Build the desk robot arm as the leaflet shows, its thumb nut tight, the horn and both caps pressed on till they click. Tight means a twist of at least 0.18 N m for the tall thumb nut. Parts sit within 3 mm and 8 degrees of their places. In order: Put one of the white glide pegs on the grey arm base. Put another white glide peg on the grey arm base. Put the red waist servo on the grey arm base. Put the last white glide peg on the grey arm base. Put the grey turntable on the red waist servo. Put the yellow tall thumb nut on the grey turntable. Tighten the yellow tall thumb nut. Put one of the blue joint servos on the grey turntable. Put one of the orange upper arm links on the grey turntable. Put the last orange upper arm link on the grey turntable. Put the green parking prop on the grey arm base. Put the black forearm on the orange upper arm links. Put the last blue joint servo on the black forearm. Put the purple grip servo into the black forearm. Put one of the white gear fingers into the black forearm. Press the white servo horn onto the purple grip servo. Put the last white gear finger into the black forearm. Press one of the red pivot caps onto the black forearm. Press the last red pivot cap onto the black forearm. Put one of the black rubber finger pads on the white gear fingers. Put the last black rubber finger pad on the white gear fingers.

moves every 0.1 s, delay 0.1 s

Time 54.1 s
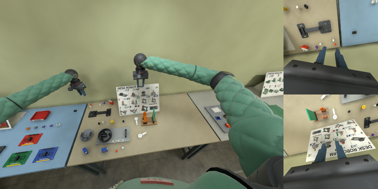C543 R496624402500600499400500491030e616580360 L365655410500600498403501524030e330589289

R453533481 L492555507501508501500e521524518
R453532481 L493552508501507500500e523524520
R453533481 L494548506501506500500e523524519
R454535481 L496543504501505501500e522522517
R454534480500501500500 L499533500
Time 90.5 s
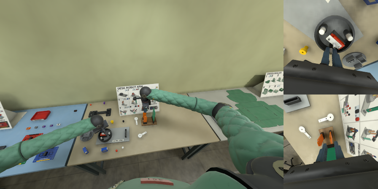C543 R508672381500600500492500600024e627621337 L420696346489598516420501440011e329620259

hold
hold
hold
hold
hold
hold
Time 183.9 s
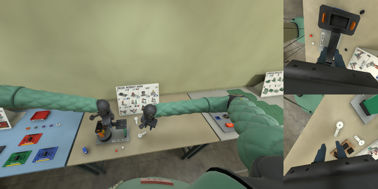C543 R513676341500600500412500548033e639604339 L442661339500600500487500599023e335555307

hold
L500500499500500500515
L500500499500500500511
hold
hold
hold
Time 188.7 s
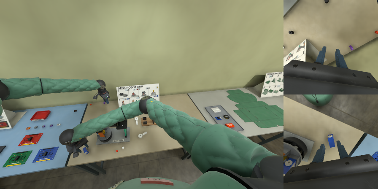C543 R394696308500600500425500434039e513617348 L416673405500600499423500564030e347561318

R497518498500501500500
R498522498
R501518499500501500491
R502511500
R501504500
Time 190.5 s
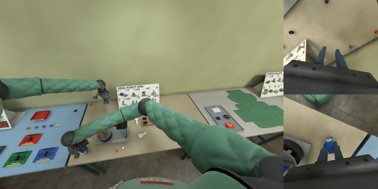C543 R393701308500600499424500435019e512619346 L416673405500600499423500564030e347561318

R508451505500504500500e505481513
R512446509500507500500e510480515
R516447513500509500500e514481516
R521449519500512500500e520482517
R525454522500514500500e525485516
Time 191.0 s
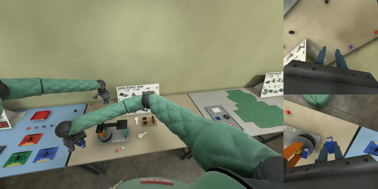C543 R398676312500600500419500442019e518609354 L416673405500600499423500564030e347561318

R531458528500517499500e531487516
R533465530500519499500
R533469531500520500500
R532471530501520500500
R531480528500518500500
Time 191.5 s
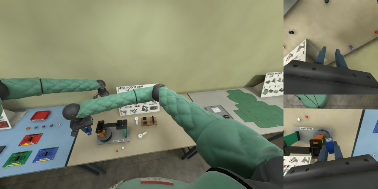C543 R412656327500600500405500468019e534602362 L416673405500600499423500564030e347561318

R528489525500516499500
R519501517500511500500
R509508508500505500500
R503510502
R501505499
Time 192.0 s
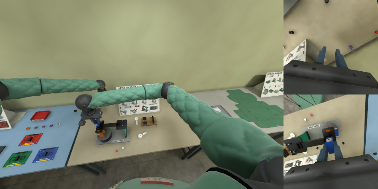C543 R422653338500600500400500491019e547602365 L416673405500600499423500564030e346561317

hold
hold
hold
R503501499501501500500
R503503499
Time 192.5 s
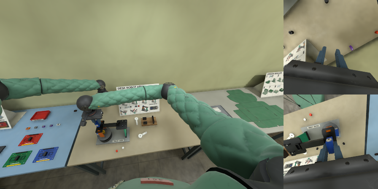C543 R423655338500600500400500491019e547602364 L416673405500600499423500564030e346561318

R502502498
R501499498e499506497
Re498505498
hold
hold
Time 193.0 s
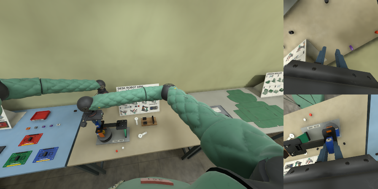C543 R423656338500600500400500492019e547604364 L416673405500600499423500564030e346561318

hold
R501499499
R501501500
R500503500
R500503500499501500500
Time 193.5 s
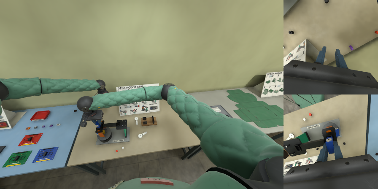C543 R423656338500600500400500492019e547604364 L416673405500600499423500564030e346561318

R501502499
R501502499500500501500
R501502499
R501502498
R501503498
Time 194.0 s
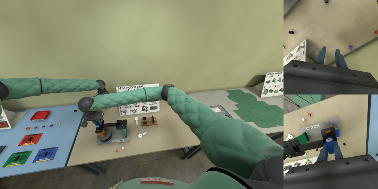C543 R423658338499600500400499493019e548605363 L416673405500600499423500564030e346561318

R501504498
R501503499
R501501499
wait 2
R501499499500500500514
R501499499500500500511
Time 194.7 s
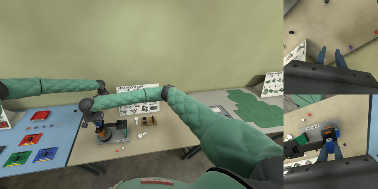C543 R423660338499600500400499493019e548606363 L416673405500600499423500564030e346561318

hold
hold
R502498499
hold
hold
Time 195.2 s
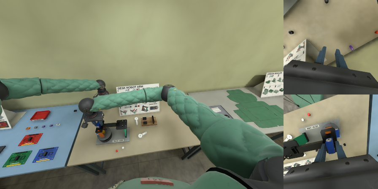C543 R423660338500600500400500493030e548606363 L416673405500600499423500564030e346561317

hold
hold
hold
R500498499
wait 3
R502492498 L500492500501498501500
R503485498 L497487504501495501500
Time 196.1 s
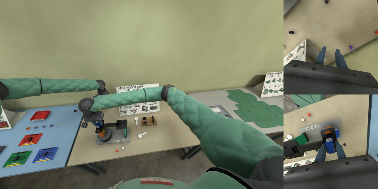C543 R422660338500600500400500493030e548605363 L416673405500600499423500564030e346561318

R508478498500502500500 L491490512503489500500
R517476499500503500505 L484499520505483499500
R534482500500506500500 L478511527507477499500e508514507
R549490499500509500500 L474519533508472499500e511518509
R557499500500510500497 L474526535509470498500e513525510
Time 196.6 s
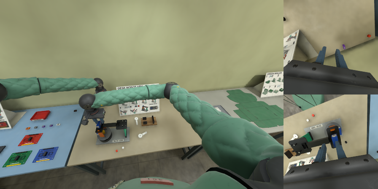C543 R430651338499600500400499497036e554602366 L410672413500600506410497544030e346562317

R560502500500510500500 L472531535509470497500e514531509
R560504500500511499500 L476532529508476497500e516532510
R561505500500511499500 L480533522506481497500e518532511
R559508500500510499500 L489527512504489498500e517527510
R559509500500510500500 L494520505503494499500
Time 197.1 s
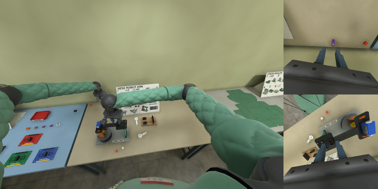C543 R459653339499600500401499516033e583604363 L397688429499598518400499500030e350573319

R560509500500511500500e561505480 L499512500
R558510501500511500500 L501505499
R558513501499511499500 L501501499
R557515502500510499500
R554519501500510499500
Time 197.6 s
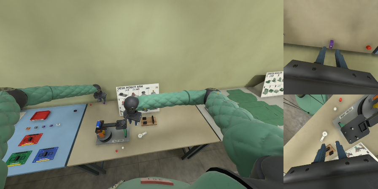C543 R488658340499600500406499534033e614605352 L395695431499598520400500494030e351577320

R549522500500509500500
R542526500500507500500
R533527500500505500500
R519524500500503500500
R509519499500502500500
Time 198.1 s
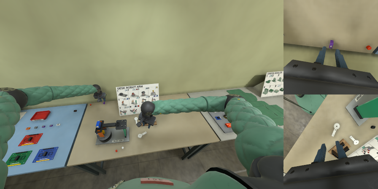C543 R511670341500600500412500547033e637605338 L394695431499598520400500494030e350577320

R502511499
R500506499
hold
R500499498
hold
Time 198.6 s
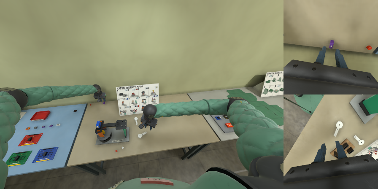C543 R513676341500600500413500549033e639607336 L394695431499598520400500494030e351577320

hold
hold
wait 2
R499499499 L500499498
hold
R500499499
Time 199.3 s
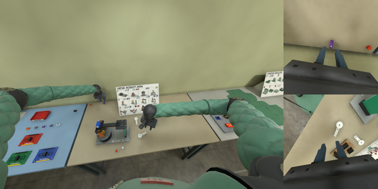C543 R513676341500600500413500549033e639607336 L394695431499598520400500494030e350577320

L500498499
hold
L500502499
L500511499500499500500
L501516499
L501516500
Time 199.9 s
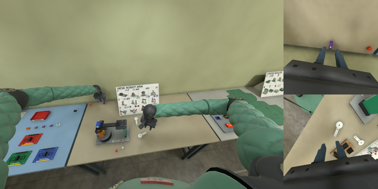C543 R513676341500600500413500549033e639608336 L394697431499598520400500494030e351579321

L500512500500500500491
L501505499
L501500499
hold
L500498498500500501479
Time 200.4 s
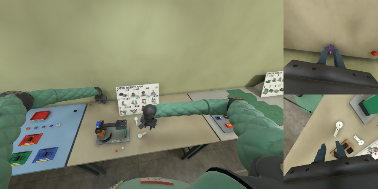C543 R513676341500600500413500549033e639608336 L394703431499598520400500494021e353583321

Le511503509
L501498499
hold
hold
hold
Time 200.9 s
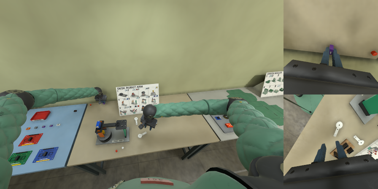C543 R513677341500600500413500549033e639608336 L394703431498598520400500494011e354582322

L501491497
L503483495
L510475487
L518472478500499500500
L523469467e488483493
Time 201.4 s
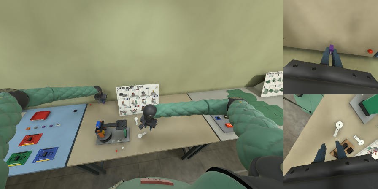C543 R513677341500600500413500549033e639608335 L397697427498598520400500494011e351579320

L527467460e487480492
L530467456e486482489
L532470455499499499500e489486491
L533472455e492489493
L532474454499499500500e493489494
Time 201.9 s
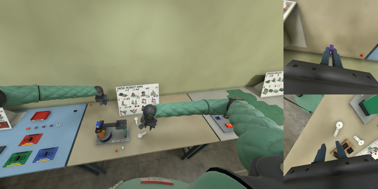C543 R513676341500600500413500549033e639607336 L411681408499598520400500492011e341567313

L533474453e494492494
L534474451499499500500e495493495
L534473452e497493497
L533474451e498494498
L532473452500499500500e499494499
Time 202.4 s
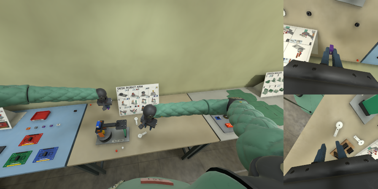C543 R513677341500600500413500549033e639608336 L428668384498598520400500491011e336561308

L532473453e501493502
L533474453499499500500e503493505
L534476454499499500500e506496508
L535476453e508497510
L535478453500499500500e509499512
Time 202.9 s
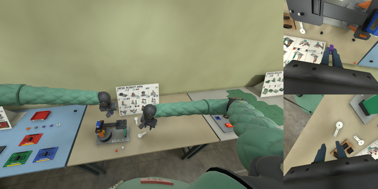C543 R513677341500600500413500549033e639608336 L444656361498598520401500489011e335558307

L532484456e511502514
L529488460e513505515
L520497471e510506512
L512506482e508508509
L505508490
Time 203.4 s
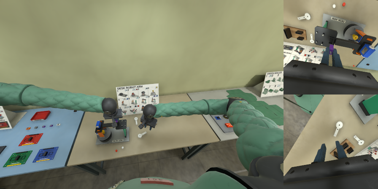C543 R512677341499600500413500549033e638608336 L457650342498598520401500488011e339558313

L502506495
hold
hold
hold
L499502498500499500500
L498505497
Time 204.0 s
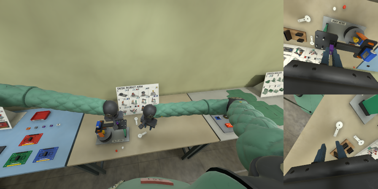C543 R512677341500600500413500549033e639608336 L458653341498598520401500488011e341560314

L498504497
L499501498
hold
hold
hold
L500500499499500500500
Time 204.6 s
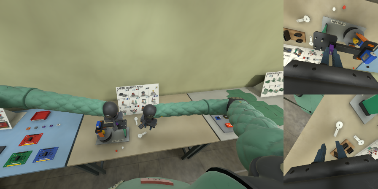C543 R512677341500600500413500549033e639608336 L457654340498598520401500487011e340562314

L500502499
L500504499
L500505499
L500505499
L500506498
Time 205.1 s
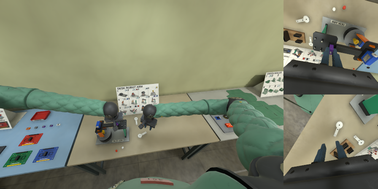C543 R512677341500600500413500549033e638608336 L457656341498598519401500487011e341563314

L500506498
L500503499
L500501499
L500501499
hold
